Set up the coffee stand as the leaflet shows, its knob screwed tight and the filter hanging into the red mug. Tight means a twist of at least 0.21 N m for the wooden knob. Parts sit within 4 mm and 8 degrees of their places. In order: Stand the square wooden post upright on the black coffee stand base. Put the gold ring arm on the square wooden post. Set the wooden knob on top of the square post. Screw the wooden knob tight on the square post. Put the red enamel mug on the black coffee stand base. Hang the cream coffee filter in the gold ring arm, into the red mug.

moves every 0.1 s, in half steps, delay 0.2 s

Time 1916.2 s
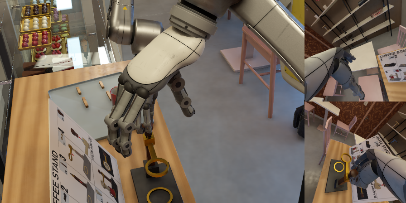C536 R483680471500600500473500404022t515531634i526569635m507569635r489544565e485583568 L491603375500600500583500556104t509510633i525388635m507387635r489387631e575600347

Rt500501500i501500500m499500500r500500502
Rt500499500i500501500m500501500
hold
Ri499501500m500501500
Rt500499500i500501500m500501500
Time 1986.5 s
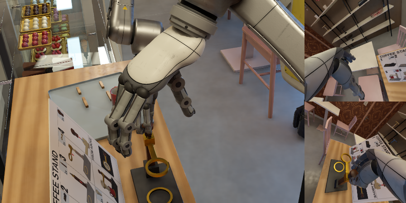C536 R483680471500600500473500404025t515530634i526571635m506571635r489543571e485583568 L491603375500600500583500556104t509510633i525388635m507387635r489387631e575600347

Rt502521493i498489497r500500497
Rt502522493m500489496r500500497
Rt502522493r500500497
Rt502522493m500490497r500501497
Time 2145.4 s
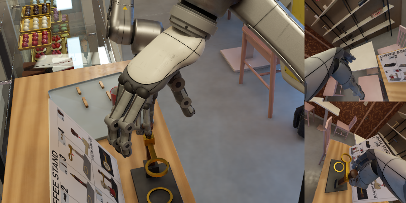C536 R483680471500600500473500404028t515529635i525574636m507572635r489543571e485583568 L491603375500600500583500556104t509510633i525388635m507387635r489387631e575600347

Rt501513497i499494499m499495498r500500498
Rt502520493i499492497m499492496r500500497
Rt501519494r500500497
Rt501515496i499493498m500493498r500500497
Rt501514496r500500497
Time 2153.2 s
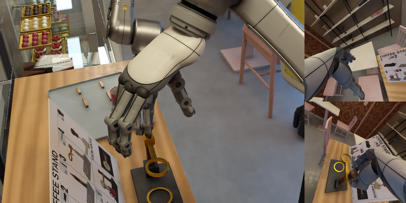C536 R483680471500600500473500404031t515527634i526574635m506574635r489543571e485583568 L491603374500600500583500556104t509510633i525388635m507387635r489387631e575600347

Rt500502501i500496500m500496500
Rt500503500
Rt500504499m500498499
Rt501512497i499496499m500495498r500501498
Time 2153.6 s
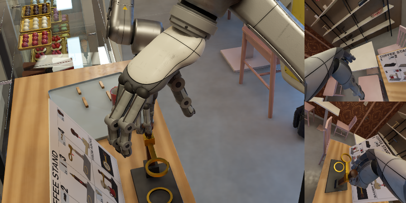C536 R483680471500600500473500404024t515529634i526570635m506570635r489543571e485583568 L491603374500600500583500556104t509510633i525388635m507387635r489387631e575600347

Rt502518494i498493497m500492496r500500497
Rt501517495r500500497
Rt501517495i499492498m500491497r500500497
Rt501518495i499491498m500490497r500500497
Rt501520494i499490498r500500497
Rt501520494r500500497
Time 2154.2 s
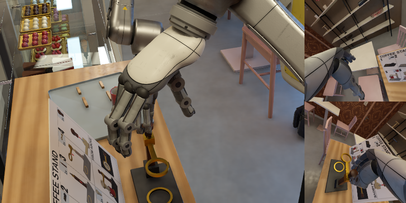C536 R483680471500600500473500404022t515531634i525569635m506569635r489544568e485583568 L491603375500600500583500556104t509510633i525388635m507387635r489387631e575600347

Rt501518495i499492498r500501497
Rt500509498i499496499m500495499r500500499
Rt500501500i499500500m500499500r500500502
Rt500499500i500501500m500501500
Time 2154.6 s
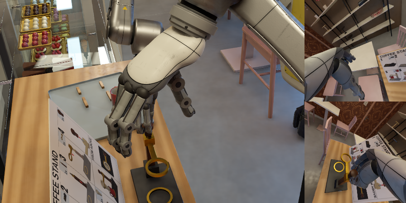C536 R483680471500600500473500404022t515531634i526568635m507569635r489544564e485583568 L491603374500600500583500556104t509510633i525388635m507387635r489387631e575600347

Ri500501500
Ri500501500m500501500
Rt500500499i500501500m500501500
Rt499496500i500505500m500506500
Rt499494500i500506500m500508500r500499503
Rt499496500m500505500r500499504
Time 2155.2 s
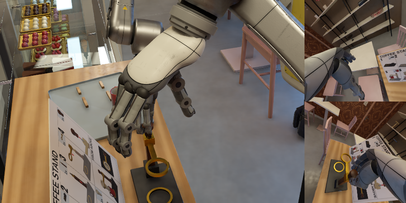C536 R483680471500600500473500404028t515528634i526572635m507572636r489544566e485583568 L491603375500600500583500556104t509510633i525388635m507387635r489387631e575600347

Rt500499500r500500504
Rr500500503
hold
Rr500500501
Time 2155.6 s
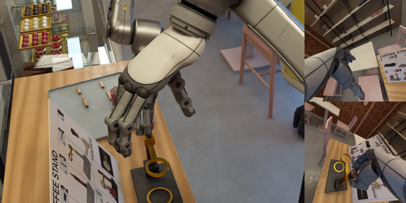C536 R483680471500600500473500404037t514524634i526576636m507577636r489543570e485583568 L491603374500600500583500556104t509510633i525388635m507387635r489387631e575600347

hold
Rt500503500i500496500m500496500
Rt501504500i500495500m500494500
Rt501504500i500495500
Rt501504501i500495500m500495500
hold
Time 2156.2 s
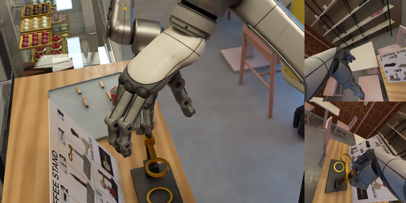C536 R483680471500600500473500404028t515528634i526572636m507572636r489543571e485583568 L491603374500600500583500556104t509510633i525388635m507387635r489387631e575600347

Rt500499500i500499500m500499500
Rt501508498i499496499m500496498r500500499
Rt501516495i499493498m500492497r500500497
Rt501516496
Rt501516496i499492498m500492497r500500497
Rt501514496r500500497
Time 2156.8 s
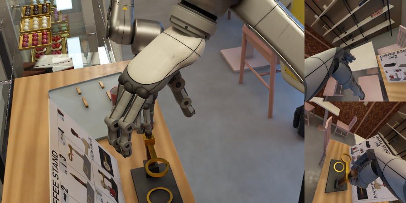C536 R483680471500600500473500404023t515531634i526569635m507569635r489543569e485583568 L491603374500600500583500556104t509510633i525388635m507387635r489387631e575600347

Rt501513497r500500497
Rt501512497i499494498m499493498r500500497
Rt500506499i500497499m500497499r500500499
Rt500501500i500501500m501500500r500500502
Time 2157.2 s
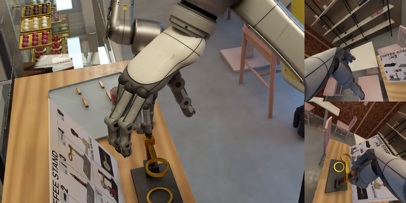C536 R483680471500600500473500404022t515530634i526568635m507569635r489543565e485583568 L491603374500600500583500556104t509510633i525388635m507387635r489387631e575600347

Rt500499500m500501500
Ri500501500m500501500
Ri500501500m500501500
Rt500499500i500501500m500501500
Rt499495500i500505500m500506500
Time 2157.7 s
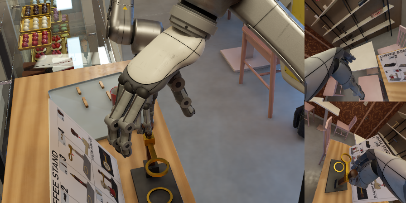C536 R483680471500600500473500404026t515528634i526571636m507571636r489543567e485583568 L491603374500600500583500556104t509510633i525388635m507387635r489387631e575600347

Rt499494500i500506500m500506500r500500502
Rt499496500r500500503
Rt500500499r500500503
Rt500501500r500500502
hold
